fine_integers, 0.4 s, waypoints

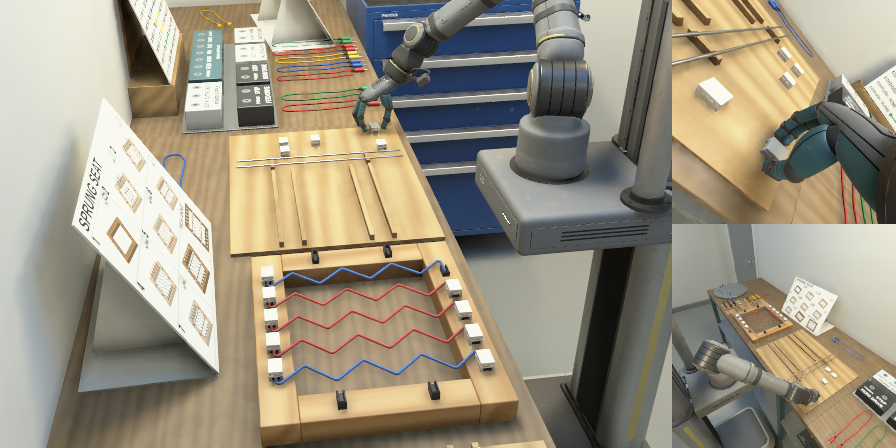R 346 -331 24, 0 0 -100, 100 0 0, 31, tips 13 18 104, 20 62 106, 5 61 105. Base. Camera 621 1302 743, -10 -86 -51, -99 12 -2
34563,-33132,2357,22185,22196,2,3075,1279,1784,10420,2007,6153,10576,504,6085,10509,0,0,0

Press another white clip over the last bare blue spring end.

34579,-33116,2318,22189,22185,-3,1983,1279,2284,10420,2007,5453,10476,504,5585,10509,17,-35,2
